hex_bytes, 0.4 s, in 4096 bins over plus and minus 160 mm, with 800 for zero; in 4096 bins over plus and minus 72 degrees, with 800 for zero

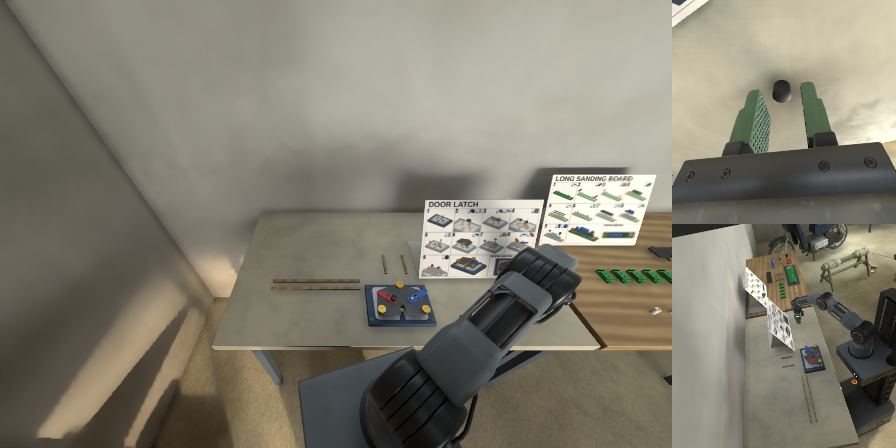R 626 720 414, 1 100 0, 97 -1 -26, 32. Base. Camera 1615, 0 68 73, 100 0 0

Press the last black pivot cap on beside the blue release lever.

80A7DA85F8017FF80EA8D800800800
